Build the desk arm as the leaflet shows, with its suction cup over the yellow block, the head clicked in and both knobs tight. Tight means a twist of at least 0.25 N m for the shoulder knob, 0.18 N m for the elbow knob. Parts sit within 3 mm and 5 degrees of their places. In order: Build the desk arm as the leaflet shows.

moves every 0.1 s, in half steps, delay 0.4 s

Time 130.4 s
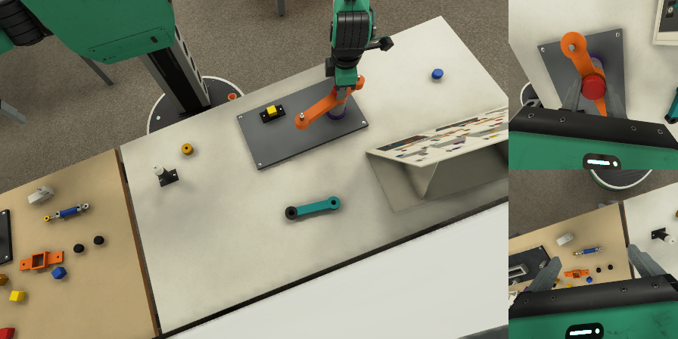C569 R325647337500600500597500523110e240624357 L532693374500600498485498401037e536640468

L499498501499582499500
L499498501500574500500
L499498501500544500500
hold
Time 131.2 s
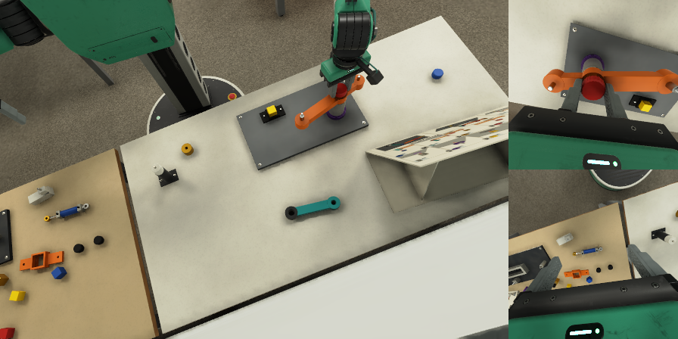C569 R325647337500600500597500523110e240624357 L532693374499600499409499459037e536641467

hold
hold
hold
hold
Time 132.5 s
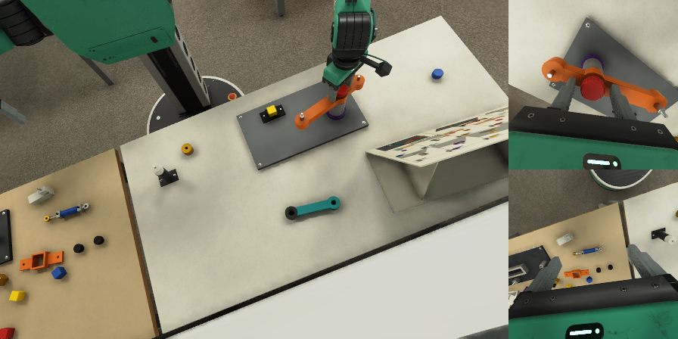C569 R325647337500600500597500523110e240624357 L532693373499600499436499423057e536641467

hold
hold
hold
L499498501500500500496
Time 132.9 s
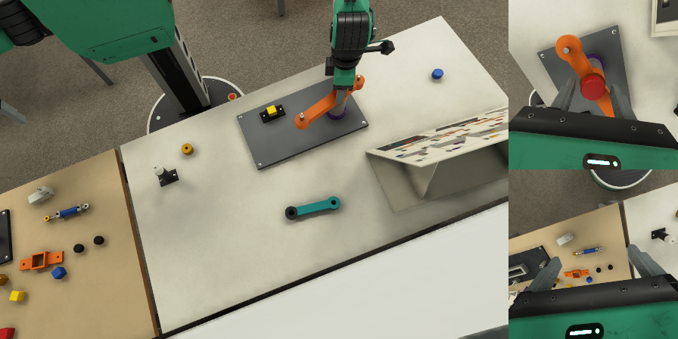C569 R325647337500600500597500523110e240624357 L532693373501600498489498401057e536640468

hold
L499498501500500500496
hold
L499498501500500500496
hold
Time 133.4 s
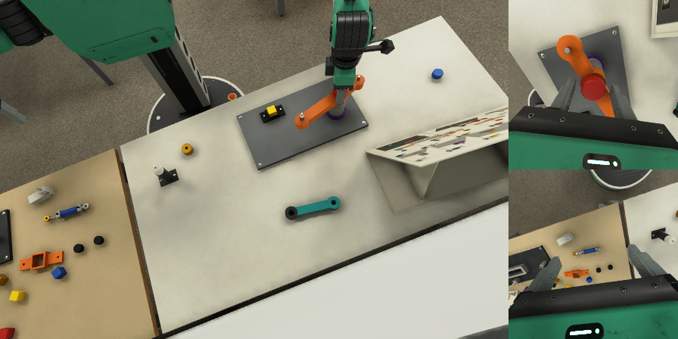C569 R325647337500600500597500523110e240624357 L532693374500600498489499401053e536640468

L499498501500500500496
hold
L497496503500500500496
hold
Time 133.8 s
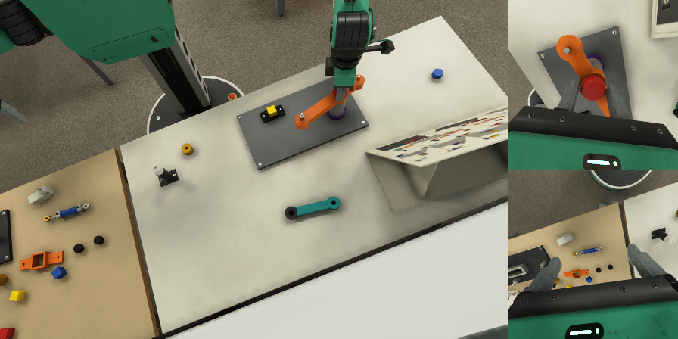C569 R325647337500600500597500523110e240624357 L532693373500600499489499401044e536641467

L499496501500500500496
hold
hold
hold
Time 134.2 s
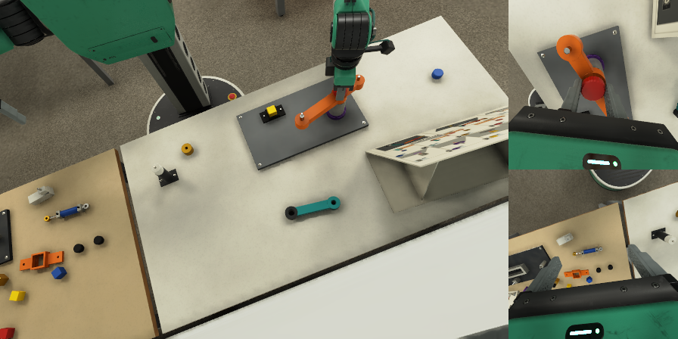C569 R325647337500600500597500523110e240624357 L532693374500600499489499401037e536641467

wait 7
L499498501497502500500
L499498501497512500500
L499498501500520500500
L499498501500524500500
L499498501500500500500
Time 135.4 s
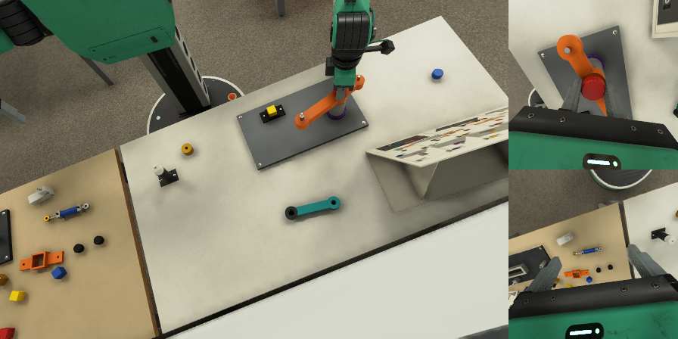C569 R325647337500600500597500523110e240624357 L532693374500600499489499401037e536641467

hold
hold
hold
hold
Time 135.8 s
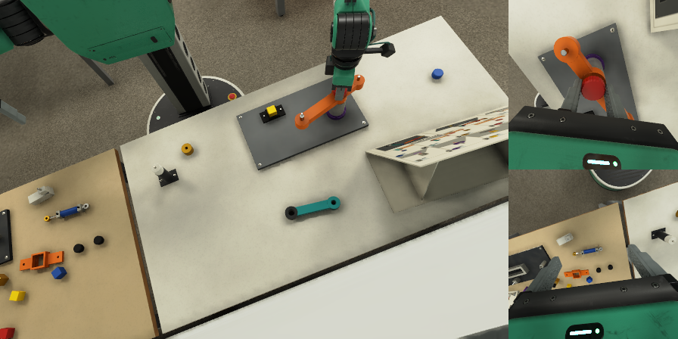C569 R325647337500600500597500523110e240624357 L532693374500600499479499402037e536641467

L499498501500500500519
hold
hold
hold
hold
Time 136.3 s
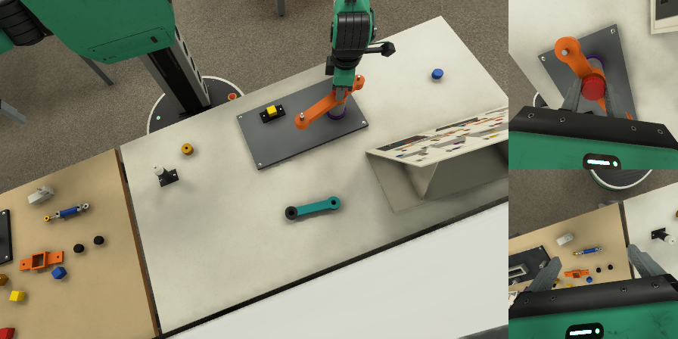C569 R325647337500600500597500523110e240624357 L532693374500600499483499401037e536641467

L497498503500486500500
L497498503500444500500
L500498503500406500500
L500498503500388500500
L499498501499384501500
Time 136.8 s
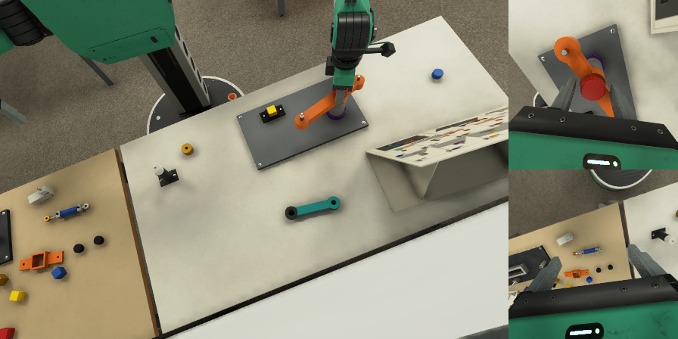C569 R325647337500600500597500523110e240624357 L532693373500600499484499401056e536641467

L499498501499398501500
L499496501500440500500
L499498501500478500500
hold
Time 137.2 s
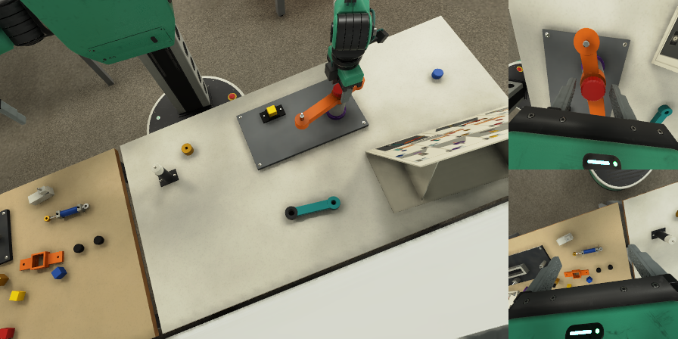C569 R325647337500600500597500523110e240624357 L532693374500600499548499412056e536641467

L497498503
hold
hold
hold
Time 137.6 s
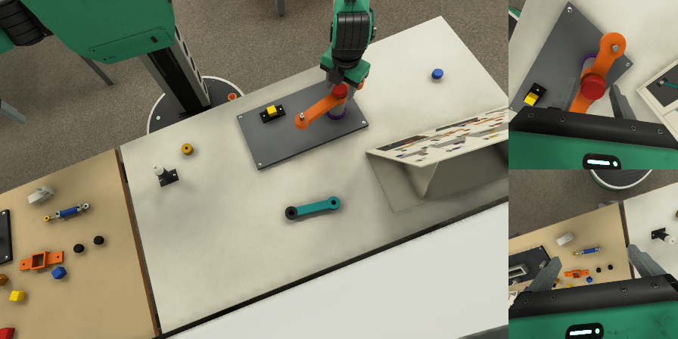C569 R325647337500600500597500523110e240624357 L532693373500600499577499436056e536641467

L499498501500500500491
hold
L499498501500500500491
hold
L500498503499500499491
hold
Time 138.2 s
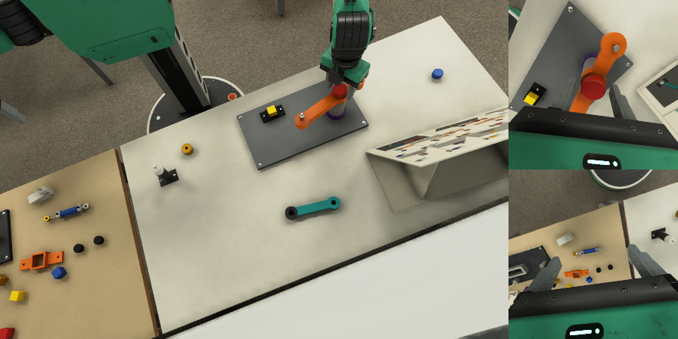C569 R325647337500600500597500523110e240624357 L532693373500600499577499436047e536641467

L500498503500500500491
hold
L499498501
hold
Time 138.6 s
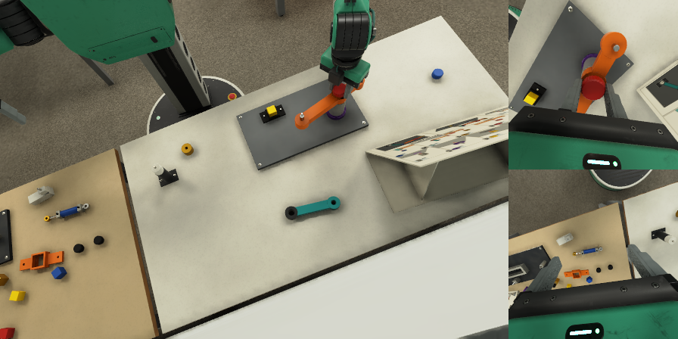C569 R325647337500600500597500523110e240624357 L532693373500600499577499436036e536641467

hold
hold
hold
hold
hold
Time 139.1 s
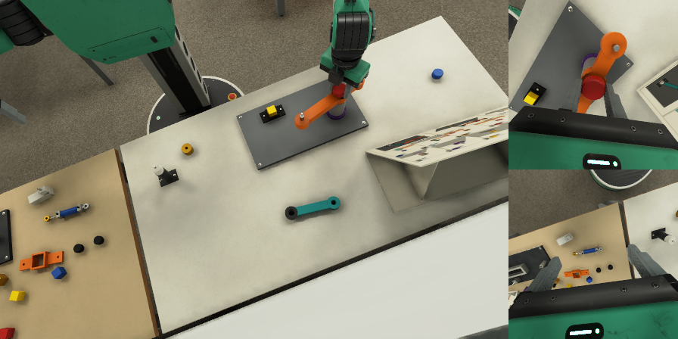C569 R325647337500600500597500523110e240624357 L532693373500600499577499436036e536641467

hold
hold
L499498501500504500500
L499498501500512500500
L500498503500520500500
L499498501500496500500
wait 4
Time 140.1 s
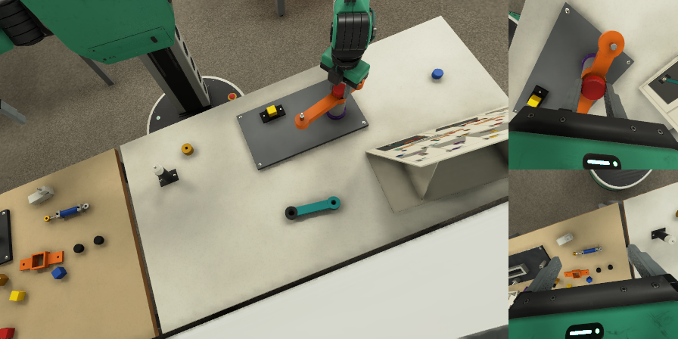C569 R325647337500600500597500523110e240624357 L532693373500600499574499433036e536641467

L499498501500500500520
hold
hold
hold
hold
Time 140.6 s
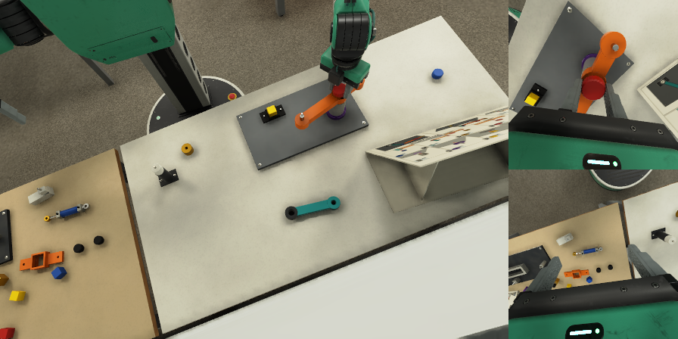C569 R325647337500600500597500523110e240624357 L532693373500600499576499435049e536641467

L499498501500486500500
L500498503500444500500
L498498504500406500500
L498498504500388500500
L497498503499384501500
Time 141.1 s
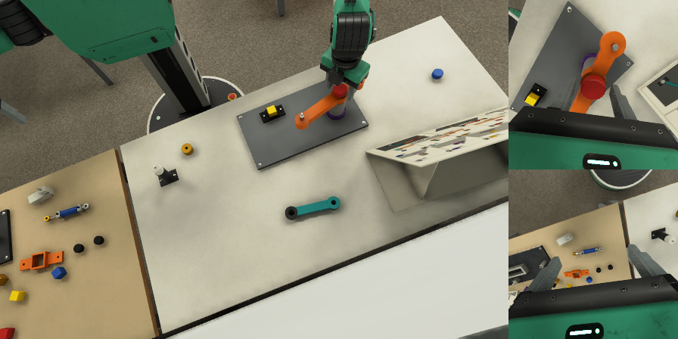C569 R325647337500600500597500523110e240624357 L532693373500600499578500438056e536641467

L499498501499398501500
L499498501500438500500
hold
hold
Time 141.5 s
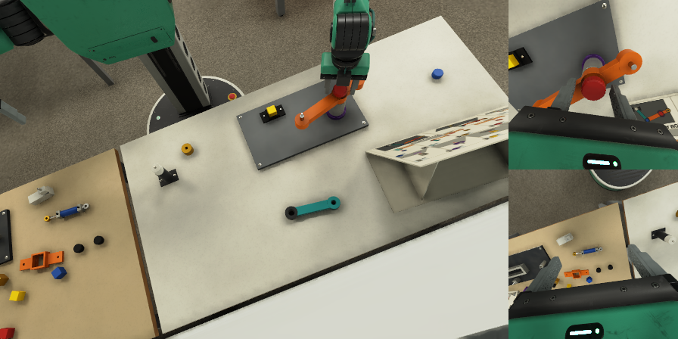C569 R325647337500600500597500523110e240624357 L532693374500600499600500507056e536641467

hold
hold
L500498503500500500460
L500498503500500500460
